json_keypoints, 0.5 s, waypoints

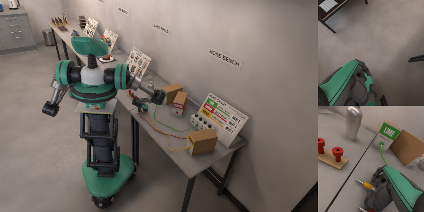R 288 -332 4, 18 11 -98, 55 -83 0, 13, tips 17 27 107, 18 67 108, 7 44 74, -10 40 66, -21 39 60. L 290 272 137, 41 -47 -78, 17 -80 57, 14, tips 17 -27 107, 17 -67 108, 7 -44 74, -10 -40 66, -22 -39 59. Base. Camera -1330 -459 1259, 81 -1 -59, 2 -100 6
{"right": {"points": [267.0, -345.2, 121.5, 279.0, -317.7, 4.1, 297.4, -345.6, 4.2], "thumb": [17.2, 26.9, 106.7], "index": [17.8, 67.1, 107.9], "middle": [6.5, 43.5, 73.8], "ring": [-9.6, 40.2, 66.1], "little": [-21.0, 38.9, 59.7]}, "left": {"points": [240.2, 328.5, 230.5, 292.8, 258.7, 146.4, 287.0, 285.8, 127.2], "thumb": [16.9, -26.6, 106.6], "index": [17.2, -67.1, 107.6], "middle": [6.5, -43.6, 74.3], "ring": [-9.9, -39.9, 65.9], "little": [-21.5, -38.9, 59.4]}, "base": [0.0, 0.0, 0.000]}

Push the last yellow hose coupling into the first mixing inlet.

{"right": {"points": [267.7, -344.6, 115.0, 281.2, -319.0, -2.4, 297.1, -343.0, -2.2], "thumb": [17.2, 30.9, 106.7], "index": [17.8, 63.1, 107.9], "middle": [6.6, 43.6, 73.6], "little": [-21.6, 38.7, 59.7]}, "left": {"points": [240.2, 328.4, 230.5, 292.7, 258.8, 146.4, 287.0, 285.5, 127.3], "index": [17.3, -66.6, 107.5], "middle": [6.5, -43.7, 73.7], "ring": [-10.0, -40.4, 65.4], "little": [-20.7, -39.5, 58.8]}, "base": [0.1, -0.1, 0.000]}
